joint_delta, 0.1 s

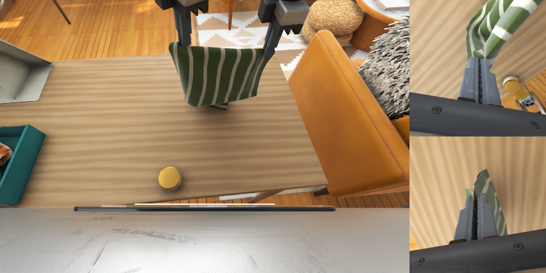R joints 87 34 -83 86 -93 95 -46, 499 -159 218, -1 0 -100, -99 -14 1, 3. L joints 90 18 -80 84 89 -100 11, 474 45 265, 0 1 -100, -82 -57 0, 2. Torso joints 446. Base. Head 0 63. Camera 103 0 518, 45 0 -89, 0 -100 0

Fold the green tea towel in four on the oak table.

R475483487461477469477502 L489486481464485524554498 T503 B500500500 E501500
